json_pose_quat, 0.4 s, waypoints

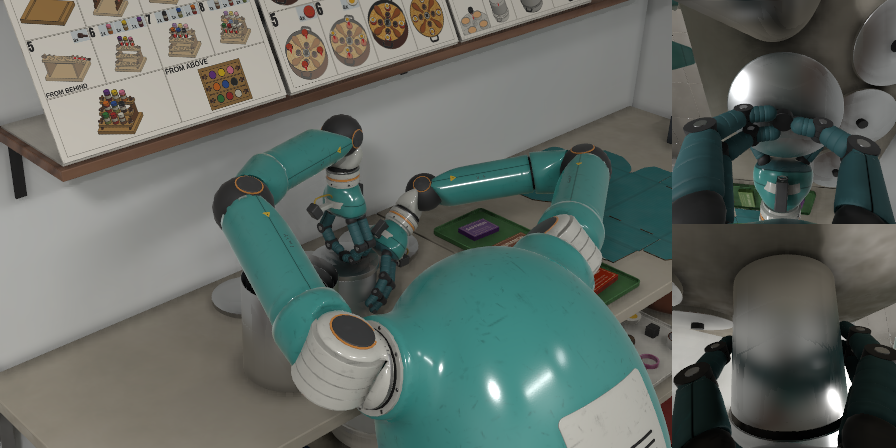R 473 -150 67, 0 82 -57, -100 0 0, 111, tips 0 -62 147, 12 65 147, -12 67 147. L 470 -137 139, -6 0 -100, 100 -1 -6, 11, tips 0 15 130, 12 -15 131, -12 -11 132. Base. Camera -752 1033 1110, 64 -60 -47, -68 -73 1
{"right": {"position": [0.473, -0.150, 0.067], "rotation": [0.326, -0.626, 0.628, 0.327], "gripper": 0.111, "thumb": [0.000, -0.062, 0.147], "index": [0.012, 0.065, 0.147], "middle": [-0.012, 0.067, 0.147]}, "left": {"position": [0.470, -0.137, 0.139], "rotation": [0.021, -0.709, -0.704, 0.024], "gripper": 0.011, "thumb": [0.000, 0.015, 0.130], "index": [0.012, -0.015, 0.131], "middle": [-0.012, -0.011, 0.132]}, "base": [0.000, 0.000, 0.000]}

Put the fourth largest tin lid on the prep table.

{"right": {"gripper": 0.097, "thumb": [0.000, -0.045, 0.148], "index": [0.012, 0.052, 0.150], "middle": [-0.012, 0.054, 0.150]}, "left": {"position": [0.470, -0.137, 0.145], "gripper": 0.000, "thumb": [0.000, -0.001, 0.118], "index": [0.012, 0.001, 0.121], "middle": [-0.012, 0.004, 0.121]}}
